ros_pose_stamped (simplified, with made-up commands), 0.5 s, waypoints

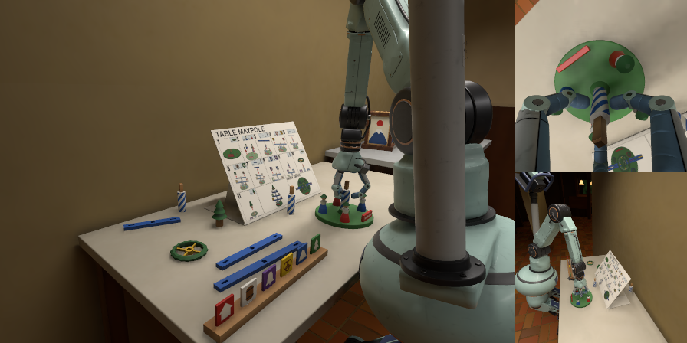R 239 -254 65, 0 1 -100, 90 44 1, 30, tips 0 -26 132, 19 10 132, -19 10 132. Base. Camera -171 611 393, 65 -72 -26, -74 -67 2
pose: {position: {x: 0.2386, y: -0.2542, z: 0.0652}, orientation: {x: -0.529, y: -0.848, z: -0.005, w: 0.003}}
gripper: {position: 0.0299}
thumb: {thumb_x: 0.0000, thumb_y: -0.0258, thumb_z: 0.1323}
index: {index_x: 0.0192, index_y: 0.0104, index_z: 0.1325}
middle: {middle_x: -0.0187, middle_y: 0.0100, middle_z: 0.1322}
base: {forward: 0.0000, left: 0.0000, turn_left: 0.000}

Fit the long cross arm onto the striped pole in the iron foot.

pose: {position: {x: 0.2386, y: -0.2542, z: 0.0902}, orientation: {x: -0.529, y: -0.848, z: -0.005, w: 0.003}}
gripper: {position: 0.0464}
thumb: {thumb_x: 0.0000, thumb_y: -0.0315, thumb_z: 0.1327}
index: {index_x: 0.0279, index_y: 0.0156, index_z: 0.1325}
middle: {middle_x: -0.0267, middle_y: 0.0150, middle_z: 0.1322}
base: {forward: -0.0006, left: 0.0002, turn_left: 0.000}
